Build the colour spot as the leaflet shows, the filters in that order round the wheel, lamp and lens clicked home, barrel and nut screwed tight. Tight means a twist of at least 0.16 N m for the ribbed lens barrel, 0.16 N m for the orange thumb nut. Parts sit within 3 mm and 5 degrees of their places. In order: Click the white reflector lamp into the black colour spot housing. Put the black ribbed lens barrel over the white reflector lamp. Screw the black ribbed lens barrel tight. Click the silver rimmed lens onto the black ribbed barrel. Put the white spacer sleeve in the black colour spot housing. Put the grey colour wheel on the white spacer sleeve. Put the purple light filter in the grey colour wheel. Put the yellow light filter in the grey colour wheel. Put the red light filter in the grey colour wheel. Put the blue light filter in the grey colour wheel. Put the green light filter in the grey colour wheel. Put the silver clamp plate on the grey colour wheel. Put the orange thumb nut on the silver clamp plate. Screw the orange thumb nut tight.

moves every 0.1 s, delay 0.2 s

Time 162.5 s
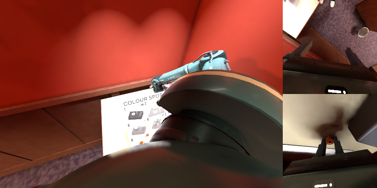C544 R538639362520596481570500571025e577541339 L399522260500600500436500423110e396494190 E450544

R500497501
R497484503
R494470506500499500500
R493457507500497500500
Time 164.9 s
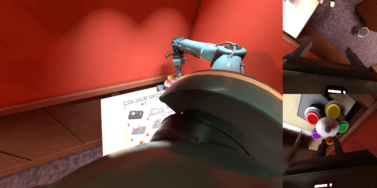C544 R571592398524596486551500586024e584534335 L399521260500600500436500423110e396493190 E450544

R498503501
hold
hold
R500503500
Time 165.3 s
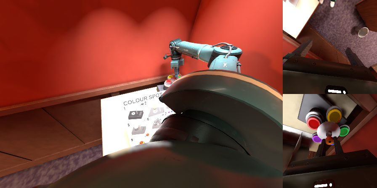C544 R569595399524596486551500586024e582535336 L399521260500600500436500423110e396493190 E450544

R500507500
R500508500
R500507500
R499505500
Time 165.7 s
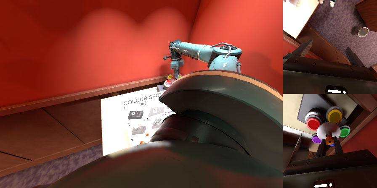C544 R569597399524596486551500586024e582535336 L399521260500600500436500423110e396493190 E450544

hold
hold
R499500500500500500515
R499499500500500501512
R499499500504500507500
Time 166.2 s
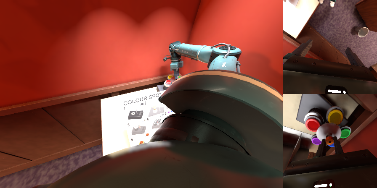C544 R569598399524596486551500586024e581535337 L399521260500600500436500423110e396494190 E450544

R501500500508500513500
R502501499509500515500
R500502499508496515500
R500502500504479510500
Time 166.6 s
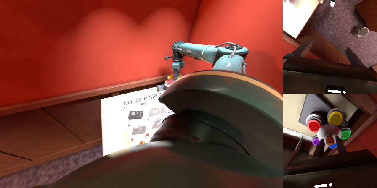C544 R569598399514599492551500586036e586533333 L399521260500600500436500423110e396493190 E450544

R500500500500462504500
R500500500498454501500
R500500500499453500500
R500500500499453500500
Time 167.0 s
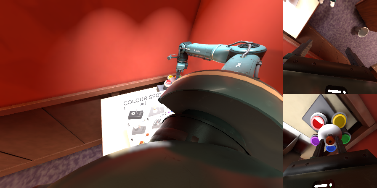C544 R569599399500600500523500597036e591531328 L399521260500600500436500423110e396493190 E450544

R500500500499452500500e501503500
R500500500498452501500
R500500500498453501500
R500500500499453500500
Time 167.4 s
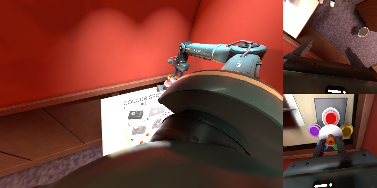C544 R569599399500600500461500592036e591531328 L399521260500600500436500423110e396494190 E450544

R500500500499452500500
R500500500499453500500
R500500500499456500500
R500500500499473500500
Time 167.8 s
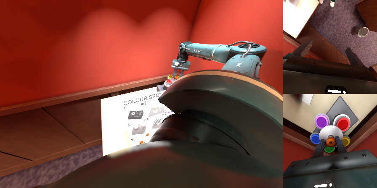C544 R569599399500600500406500534036e591531328 L399521260500600500436500423110e396493190 E450544

R500500500499491500500
R500500500500498500500
R500500500500500500464
hold
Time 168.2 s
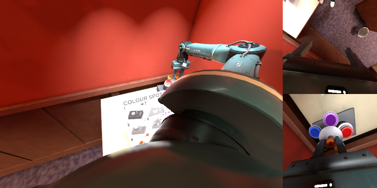C544 R569599399500600500400500493036e591531328 L399521260500600500436500423110e396493190 E450544

hold
hold
hold
hold
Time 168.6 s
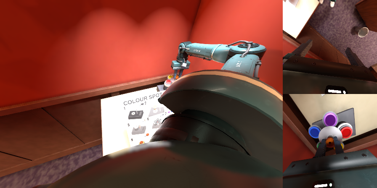C544 R569599399500600500400500492026e591531328 L399521260500600500436500423110e396493190 E450544

R501501500500504500500
R501501500501523500500
R501501500501543499500e502504499
R502501500501552499500
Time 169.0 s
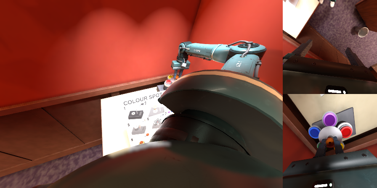C544 R569599399500600500400500499025e591531328 L399521260500600500436500423110e396493190 E450544

R502501500501553499500
R503501500501554499500
R503501500501554499500
R503501500501554499500
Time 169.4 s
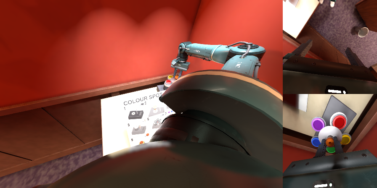C544 R568599399499600500427500569025e591532328 L399521260500600500436500423110e396493190 E450544

R503501499501555498500
R503501499501555498500
R503501498501554499500
R503501498501554499500
